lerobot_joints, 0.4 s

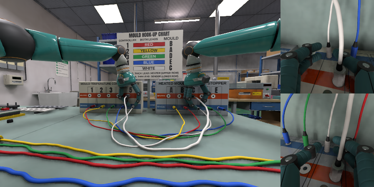R joints 111 58 -69 82 80 -99 -48, 624 -229 60, 12 -20 -97, -8 97 -21, 21, tips 0 -20 145, 12 19 147, -12 19 147. L joints 111 49 -64 77 91 -83 -44, 631 74 62, 13 -24 -96, 12 97 -22, 21, tips 0 20 145, 12 -19 147, -12 -19 147. Torso joints 360. Base. Camera 183 6 130, 100 6 -5, 6 -100 0
{"right_j1.pos": 111.2, "right_j2.pos": 58.2, "right_j3.pos": -68.8, "right_j4.pos": 81.8, "right_j5.pos": 79.7, "right_j6.pos": -98.9, "right_j7.pos": -48.3, "right_grip.pos": 17, "right_thumb_x.pos": 0.0, "right_thumb_y.pos": -19.7, "right_thumb_z.pos": 145.4, "right_index_x.pos": 11.5, "right_index_y.pos": 18.7, "right_index_z.pos": 146.7, "right_middle_x.pos": -11.5, "right_middle_y.pos": 18.8, "right_middle_z.pos": 146.8, "left_j1.pos": 110.5, "left_j2.pos": 49.3, "left_j3.pos": -64.0, "left_j4.pos": 77.2, "left_j5.pos": 91.0, "left_j6.pos": -82.9, "left_j7.pos": -44.1, "left_grip.pos": 17, "left_thumb_x.pos": 0.0, "left_thumb_y.pos": 19.5, "left_thumb_z.pos": 145.3, "left_index_x.pos": 11.5, "left_index_y.pos": -18.6, "left_index_z.pos": 146.8, "left_middle_x.pos": -11.5, "left_middle_y.pos": -18.7, "left_middle_z.pos": 146.6, "t1.pos": 360.0, "forward.pos": 0.0, "left.pos": 0.0, "turn_left.pos": 0.0}

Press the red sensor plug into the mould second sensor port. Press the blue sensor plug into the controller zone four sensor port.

{"right_j1.pos": 110.1, "right_j2.pos": 60.7, "right_j3.pos": -64.0, "right_j4.pos": 82.1, "right_j5.pos": 86.1, "right_j6.pos": -94.6, "right_j7.pos": -48.9, "right_grip.pos": 20, "right_thumb_x.pos": 0.0, "right_thumb_y.pos": -22.0, "right_thumb_z.pos": 145.4, "right_index_x.pos": 11.5, "right_index_y.pos": 19.9, "right_index_z.pos": 146.7, "right_middle_x.pos": -11.5, "right_middle_y.pos": 20.1, "right_middle_z.pos": 146.8, "left_j1.pos": 116.1, "left_j2.pos": 48.0, "left_j3.pos": -68.5, "left_j4.pos": 76.0, "left_j5.pos": 88.5, "left_j6.pos": -90.6, "left_j7.pos": -43.2, "left_grip.pos": 20, "left_thumb_x.pos": 0.0, "left_thumb_y.pos": 21.9, "left_thumb_z.pos": 145.2, "left_index_x.pos": 11.5, "left_index_y.pos": -19.9, "left_index_z.pos": 146.8, "left_middle_x.pos": -11.5, "left_middle_y.pos": -20.0, "left_middle_z.pos": 146.6, "t1.pos": 358.1, "forward.pos": 0.1, "left.pos": 0.0, "turn_left.pos": 0.0}
